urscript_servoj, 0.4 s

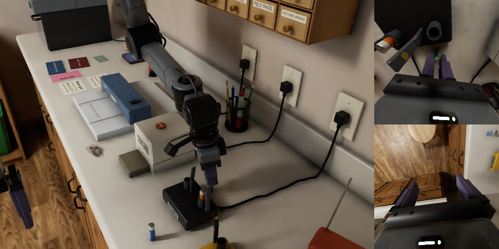R joints 39 -9 5 70 -27 -111 28, 620 -166 274, 0 0 -100, 0 100 0, 94. L joints 7 9 -4 81 -7 -84 79, 480 303 46, 5 14 -99, -93 36 0, 17. Torso joints 786. Base. Camera 1017 -76 646, -72 41 -55, 50 87 0
servoj([0.6866, -0.1484, 0.0811, 1.2156, -0.4799, -1.9368, 0.4836]) # right
rq_move(0) # right
servoj([0.1189, 0.1492, -0.0732, 1.4069, -0.1147, -1.4706, 1.3751]) # left
rq_move(210) # left
set_torso([0.786])
set_base([0.000, 0.000, 0.0000])

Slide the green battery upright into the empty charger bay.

servoj([0.1158, 0.1474, -0.0668, 1.4324, -0.1165, -1.4932, 1.3713]) # left
rq_move(255) # left
